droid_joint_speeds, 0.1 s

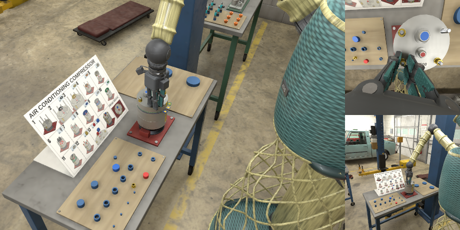R joints 130 19 24 121 111 32 108, 613 -138 192, 1 1 -100, -64 -77 -1, 17. Torso joints 830. Camera 567 762 991, -2 -72 -69, -100 -4 7

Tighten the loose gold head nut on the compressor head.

[-0.12, 0.29, 0.21, 0.05, -0.41, 0.21, -1.85, 0.84, 0.001]
